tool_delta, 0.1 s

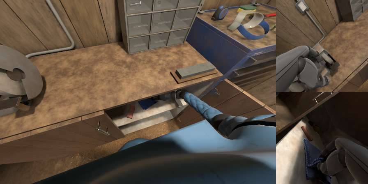R 150 689 366, -51 82 28, -86 -48 -15, 2, tips 17 38 123, 24 57 124, 6 56 124, -13 51 121. L -402 77 49, 1 100 -7, 16 -7 -98, 34, tips 16 -22 123, 26 -72 125, 6 -72 124, -15 -73 121. Camera 1213, 0 84 53, 100 0 0

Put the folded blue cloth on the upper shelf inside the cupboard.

R502491509500500500498t501509497i500494498m500496499r500500500 L500500500t500500500i501500500r500500500
